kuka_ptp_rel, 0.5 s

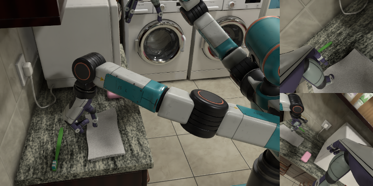R joints 158 53 -83 90 98 -106 38, 518 -275 296, 0 0 -100, 100 0 0, 93, tips 15 -10 122, 21 103 119, 4 105 123, -13 105 119, -28 101 98. L joints 128 -4 -97 30 96 -89 37, 744 -18 45, -35 -2 -94, -93 -6 35, 15, tips 15 -24 122, 15 -72 123, 7 -36 87, -8 -31 78, -18 -32 70. Torso joints 112. Camera 679 613 592, -13 -82 -56, -99 16 0

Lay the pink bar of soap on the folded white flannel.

L: PTP_REL {A1 1.42, A2 4.08, A3 3.71, A4 11.85, A5 0.28, A6 5.83, A7 -5.53}
L: GRIP(42.4)
L: SET_thumb({thumb_x -0.1, thumb_y 14.3, thumb_z 0.1})
L: SET_index({index_x 0.3, index_y -13.7, index_z -1.2})
